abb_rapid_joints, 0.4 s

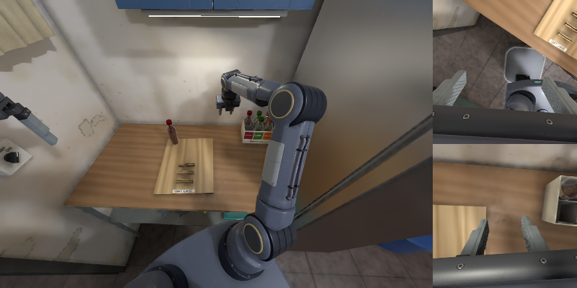R joints 4 28 -3 73 -26 56 17, 606 -350 244, 35 -11 -93, -29 -96 0, 47. L joints -22 11 -9 57 -20 115 5, 404 268 474, 0 0 -100, 0 -100 0, 110. Torso joints 594. Base. Head -25 48. Camera 44 -33 706, 60 -28 -75, -42 -91 0
T_ROB_R: MoveAbsJ [3.7,28.5,-3.0,72.7,-25.5,56.4,17.1], vmax, fine, tool0;
T_ROB_R: g_MoveTo 46.8;
T_ROB_L: MoveAbsJ [-22.0,11.0,-9.2,57.3,-19.7,115.1,4.9], vmax, fine, tool0;
T_ROB_L: g_MoveTo 110.0;
Set_torso [594.1];
Set_base [0.0,0.0,0.0];
Set_head [-25.0,48.1];

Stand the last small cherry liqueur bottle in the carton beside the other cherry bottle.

T_ROB_R: MoveAbsJ [-3.5,33.7,-1.4,69.4,-27.3,56.8,20.0], vmax, fine, tool0;
T_ROB_R: g_MoveTo 49.8;
Set_base [0.1,0.0,0.0];
